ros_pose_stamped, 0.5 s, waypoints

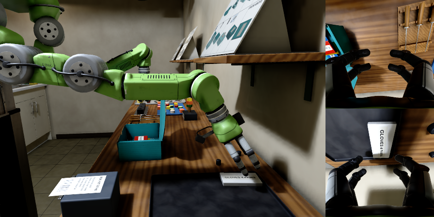R 787 -201 75, 50 -2 -87, 5 100 1, 73, tips 18 -46 147, 18 43 147, -18 42 147, -18 -43 147. L 466 351 156, 0 0 -100, 16 99 0, 39, tips 19 28 130, 18 -28 131, -18 -28 131, -18 27 131. Base. Camera 554 -778 361, 0 98 -21, 100 -1 -3
right_pose: {position: {x: 0.7865, y: -0.2008, z: 0.0746}, orientation: {x: 0.027, y: 0.965, z: -0.004, w: 0.260}}
right_gripper: {position: 0.0729}
right_thumb: {thumb_x: 0.0183, thumb_y: -0.0460, thumb_z: 0.1467}
right_index: {index_x: 0.0184, index_y: 0.0429, index_z: 0.1466}
right_middle: {middle_x: -0.0184, middle_y: 0.0423, middle_z: 0.1467}
right_ring: {ring_x: -0.0184, ring_y: -0.0430, ring_z: 0.1466}
left_pose: {position: {x: 0.4657, y: 0.3513, z: 0.1559}, orientation: {x: 0.081, y: 0.997, z: 0.002, w: 0.001}}
left_gripper: {position: 0.0394}
left_thumb: {thumb_x: 0.0185, thumb_y: 0.0278, thumb_z: 0.1305}
left_index: {index_x: 0.0184, index_y: -0.0276, index_z: 0.1309}
left_middle: {middle_x: -0.0184, middle_y: -0.0279, middle_z: 0.1306}
left_ring: {ring_x: -0.0184, ring_y: 0.0274, ring_z: 0.1306}
base: {forward: 0.0000, left: 0.0000, turn_left: 0.000}

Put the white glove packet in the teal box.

right_pose: {position: {x: 0.7951, y: -0.1989, z: 0.0368}, orientation: {x: 0.027, y: 0.965, z: -0.005, w: 0.260}}
right_gripper: {position: 0.0736}
right_thumb: {thumb_x: 0.0183, thumb_y: -0.0445, thumb_z: 0.1466}
right_index: {index_x: 0.0184, index_y: 0.0452, index_z: 0.1466}
right_middle: {middle_x: -0.0184, middle_y: 0.0458, middle_z: 0.1467}
right_ring: {ring_x: -0.0184, ring_y: -0.0450, ring_z: 0.1466}
left_pose: {position: {x: 0.4666, y: 0.3514, z: 0.1553}, orientation: {x: 0.081, y: 0.997, z: 0.002, w: 0.000}}
left_gripper: {position: 0.0390}
left_thumb: {thumb_x: 0.0185, thumb_y: 0.0280, thumb_z: 0.1305}
left_index: {index_x: 0.0184, index_y: -0.0277, index_z: 0.1309}
left_middle: {middle_x: -0.0184, middle_y: -0.0276, middle_z: 0.1306}
left_ring: {ring_x: -0.0184, ring_y: 0.0275, ring_z: 0.1305}
base: {forward: -0.0001, left: 0.0002, turn_left: 0.000}
